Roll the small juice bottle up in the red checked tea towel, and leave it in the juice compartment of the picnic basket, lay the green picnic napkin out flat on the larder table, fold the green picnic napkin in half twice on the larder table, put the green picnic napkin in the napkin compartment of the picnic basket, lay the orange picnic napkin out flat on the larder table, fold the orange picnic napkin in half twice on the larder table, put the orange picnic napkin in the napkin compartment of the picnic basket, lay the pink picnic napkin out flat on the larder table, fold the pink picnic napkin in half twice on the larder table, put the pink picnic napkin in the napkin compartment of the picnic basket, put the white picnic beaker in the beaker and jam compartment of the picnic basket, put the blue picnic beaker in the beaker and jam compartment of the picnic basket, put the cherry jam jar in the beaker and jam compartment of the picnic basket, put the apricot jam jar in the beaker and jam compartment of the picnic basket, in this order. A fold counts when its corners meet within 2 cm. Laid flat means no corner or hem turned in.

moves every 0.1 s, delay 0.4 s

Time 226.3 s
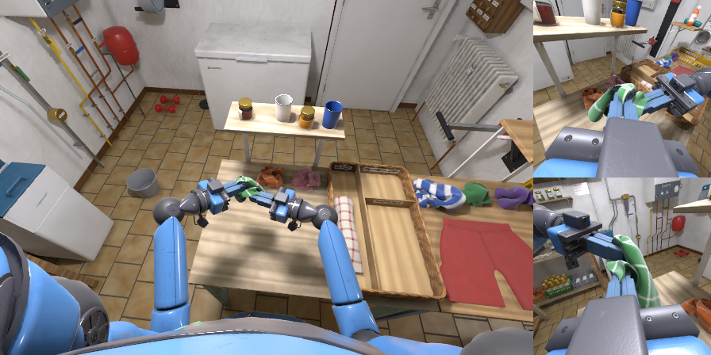C553 R488655351410519539540500592006e553652249 L481651356577533555558500419006e448652248 E506554

R506489501498499495500 L489512497500504503500
R507489502499501498500 L490510498
R509489502501501501500 L492509498499501504500
hold
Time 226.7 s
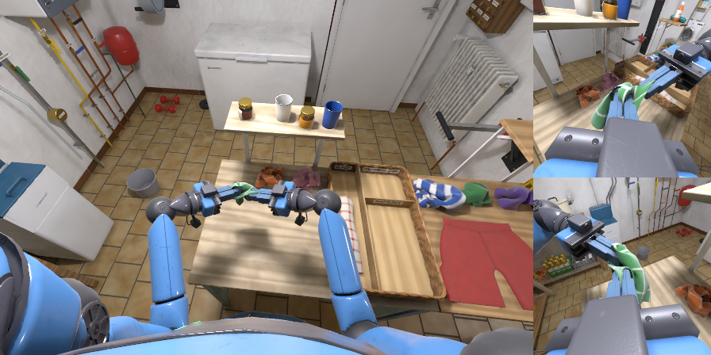C553 R489654350415541533536500593006e552652255 L478655355583531547549499413006e448653251 E506554

R509489503
L492508499
hold
hold
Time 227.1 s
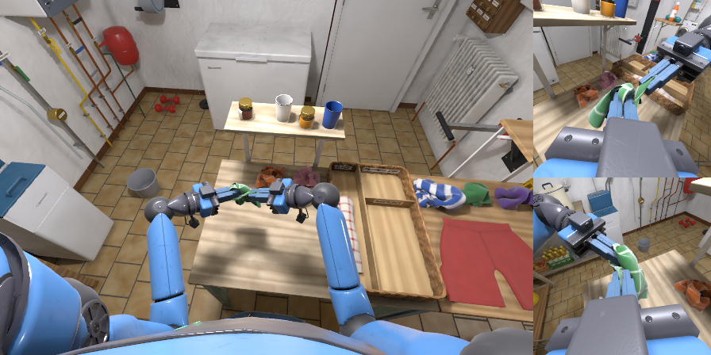C553 R489654350417546531535501594006e552652256 L478656355584531545548498412006e448653252 E506554

hold
hold
hold
hold
L500500500500500500500
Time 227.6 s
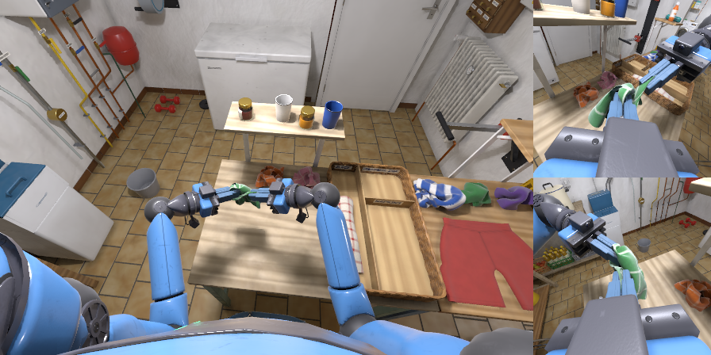C553 R489654350417546531535501594005e552651257 L478656355584531545548498412006e448653252 E506554

hold
hold
hold
hold
L500500500500500500500
